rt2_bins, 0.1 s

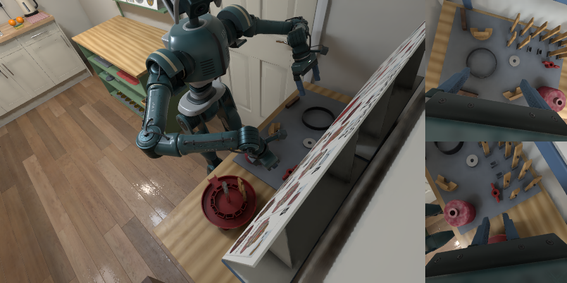R 534 -205 1026, 13 40 -91, 95 -32 0, 29. L 462 200 1063, 42 -1 -91, -3 -100 0, 110. Base. Camera 758 -596 1701, -52 38 -76, 73 67 -16

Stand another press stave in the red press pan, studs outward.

0 131 133 127 128 128 114 187 128 128 128 128 128 128 0 128 128 128
